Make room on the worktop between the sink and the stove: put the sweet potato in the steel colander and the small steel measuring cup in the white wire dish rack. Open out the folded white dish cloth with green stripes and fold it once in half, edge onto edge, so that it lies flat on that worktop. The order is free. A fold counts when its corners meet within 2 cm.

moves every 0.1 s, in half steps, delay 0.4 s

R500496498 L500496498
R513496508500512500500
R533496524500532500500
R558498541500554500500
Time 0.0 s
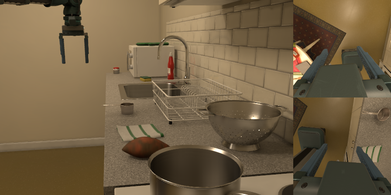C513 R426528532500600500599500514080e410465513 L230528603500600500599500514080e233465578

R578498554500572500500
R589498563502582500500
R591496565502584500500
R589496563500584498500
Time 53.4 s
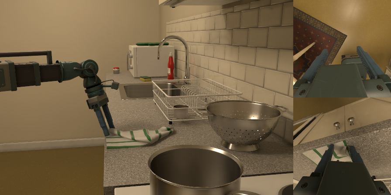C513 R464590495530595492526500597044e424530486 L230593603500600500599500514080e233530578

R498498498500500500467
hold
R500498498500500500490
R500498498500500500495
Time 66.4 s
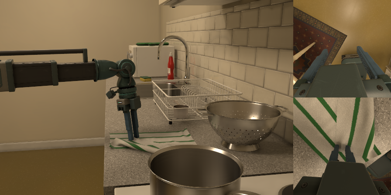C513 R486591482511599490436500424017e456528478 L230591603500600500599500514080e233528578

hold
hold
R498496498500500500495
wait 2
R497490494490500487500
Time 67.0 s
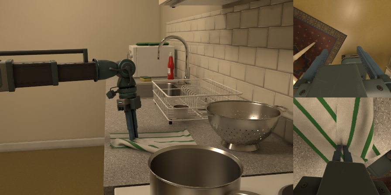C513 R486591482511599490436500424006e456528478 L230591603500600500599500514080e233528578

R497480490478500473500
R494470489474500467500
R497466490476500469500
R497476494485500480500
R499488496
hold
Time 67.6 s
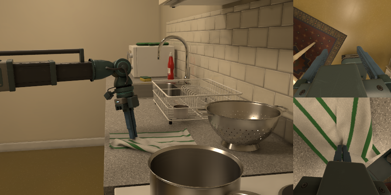C513 R486589481520596483435500424002e451528481 L230591603500600500599500514080e233528578

hold
R498496498500500500500
R497494496498500498500
R496478488488496485500
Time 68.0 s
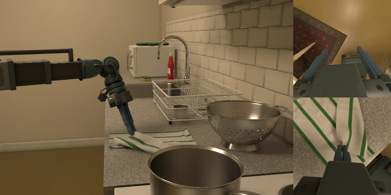C513 R486585480534590472435501424002e443528486 L230591603500600500599500514080e233528578

R493456479476490473500
R487434461465484462500
R481418444459478461500
R476422424458472471500
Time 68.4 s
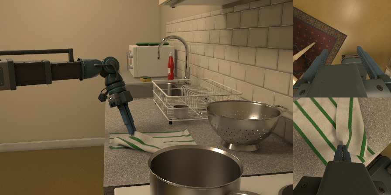C513 R486585480534589471436500424002e442528486 L230591603500600500599500514080e233528578

R474438413461470483500
R475468404470468500500
R473494403476468513500
R474524407487468526500
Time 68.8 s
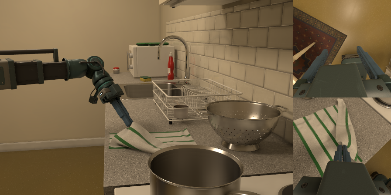C513 R484573473557571458444496417002e427528485 L230591603500600500599500514080e233528578

R477548414497470537500
R480568424508472547500
R482578436519472554500
R485578449530476559500
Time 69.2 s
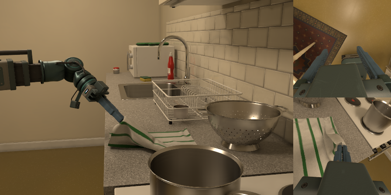C513 R479566454568560458464478409002e414528468 L230591603500600500599500514080e233528578

R489566465536480558500
R493544481533486550500
R495524491525490537500 L500498498
R497508496513496521500
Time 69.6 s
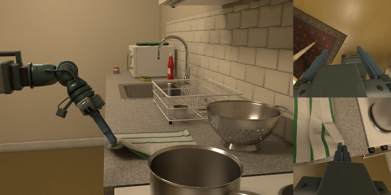C513 R474579438553581475492476403002e417528448 L230591603500600500599500514080e233528579

hold
R498498498
hold
hold
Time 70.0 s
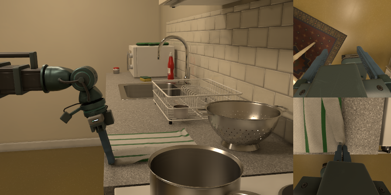C513 R473589433526597498507496400002e434528432 L230591603500600500599500514080e233528578

hold
hold
R500498500
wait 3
R498498498500500500514
R498498498500500500528
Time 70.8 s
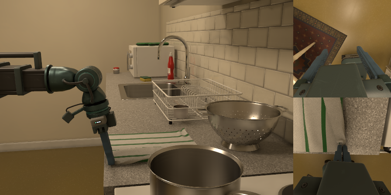C513 R473590433520598501508500400002e435528431 L230591603500600500599500514080e234528578

hold
hold
hold
hold
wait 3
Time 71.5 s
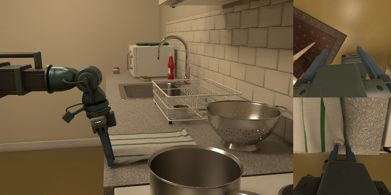C513 R473590433520598501508500400027e435528432 L230591603500600500599500514080e233528578

hold
R500496498
R500488498e500490500 L500488498e500490500
R500472500e500474500 L500472498e500474500
R500454498e498460498 L498454498e500460500
R498444498e496454499 L498444498e500454500
R498440498e494454499 L498440498e500454500
R500442500e496454499 L500442498e500454500
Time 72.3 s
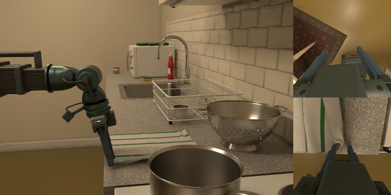C513 R473589433520598501508500400030e436528432 L230590603500600500599500514080e233528578

R500450500e504454499 L500450500e500454500
R500466498e504468499 L500466500e500468500
hold
hold
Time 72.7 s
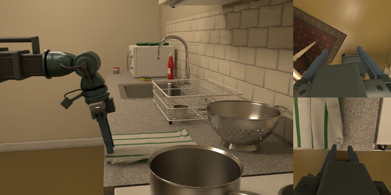C513 R473579433521598501508500400030e435519432 L230580603500600500599500514080e233519578

L498500498
hold
hold
R515498510500498502482
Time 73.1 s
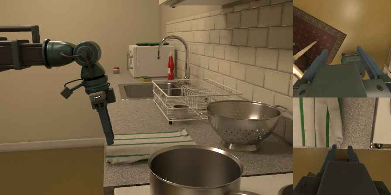C513 R473573433520598501508500400030e436512432 L230575603500600500599500514080e233512578

R535500522499496504500
R555500533497494508500
R566502540497494510500
R572500545497494510500
R572500545497494510500
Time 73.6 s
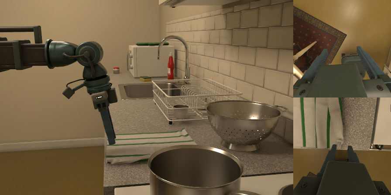C513 R475574434519598502509500400030e437512432 L230575603500600500599500514080e233512578

R570500543497494510500
R570498541497494508500
R570498543497494508500
R568498542497494510500
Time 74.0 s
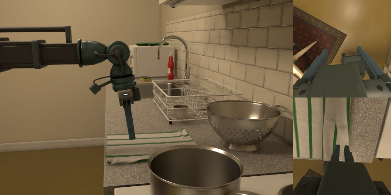C513 R489574443512599500513498401012e454512440 L230575603500600500599500514080e233512578

R555498535497494508500
R540496525499496506500
R520496512
hold
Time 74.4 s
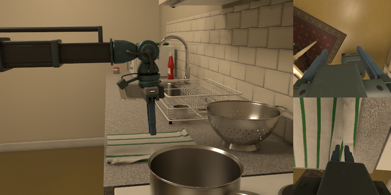C513 R504575452505600497518497402012e474512449 L230575603500600500599500514080e233512578

hold
hold
hold
R515496504
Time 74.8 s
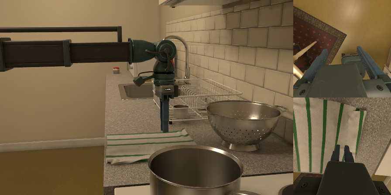C513 R512575457500600496520496402012e487512455 L230575603500600500599500514080e233512578

R532496510
R540496513
R536496511
R521496507
hold
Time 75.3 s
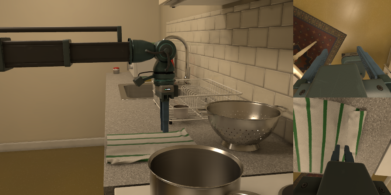C513 R513575458501600497520497402012e488512455 L230575603500600500599500514080e233512578

hold
hold
hold
hold
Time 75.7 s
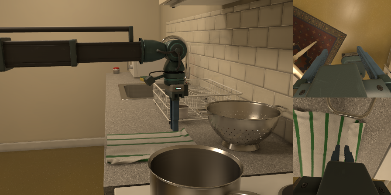C513 R520575460501600497520496402012e495512458 L230575603500600500599500514080e233512578

R498500498 L498502498
R498514498e500516500 L498514498e500516500
R498530498e500534500 L498532498e500534500
R500546498e500544500 L500548498e500544500
R500552498e500546500 L500554498e500546500
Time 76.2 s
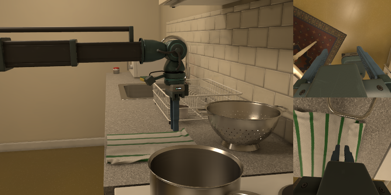C513 R520575460501600497520497402012e495512458 L230575603500600500599500514080e233512578

R498554498e500546500 L498554498e500546500
R498548498e498546500 L498550498e500546500
R498536498e498540502 L498538498e500540500
hold
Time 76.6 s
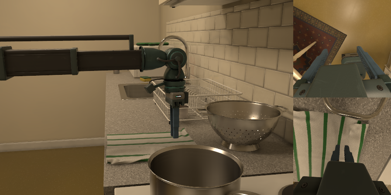C513 R520582460501600497520497402012e495518458 L230582603500600500599500514080e233518578

hold
R502500498
L500500498
R498498498
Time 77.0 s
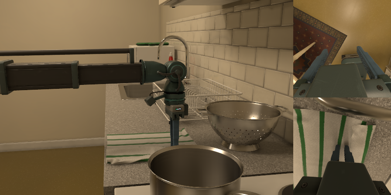C513 R520591460501600497520497402012e495528458 L230591603500600500599500514080e233528578

hold
hold
R501498494500500500514
R502498488500500500527
